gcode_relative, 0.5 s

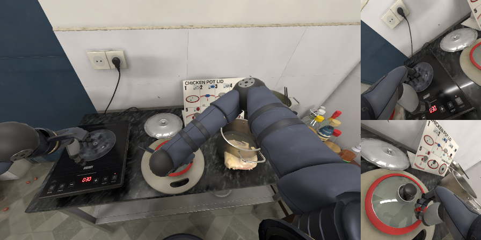R 413 -117 50, 4 -4 -100, 63 -77 6, 4, tips 15 36 124, 25 55 126, 6 56 125, -10 43 55, -22 42 51. L 477 199 183, 0 0 -100, -100 9 0, 60, tips 15 -9 125, 21 -84 126, 4 -85 125, -12 -85 122, -27 -87 109. Base. Head -18 43. Camera 128 -26 579, 70 -23 -68, -31 -95 0

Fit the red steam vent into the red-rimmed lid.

T1 G91 G1 X0.0 Y-0.2 Z4.4 A0.0 B0.0 C0.0 S0.0
T2 G91 G1 X0.0 Y0.0 Z0.0 A0.0 B0.0 C0.0 S60.2
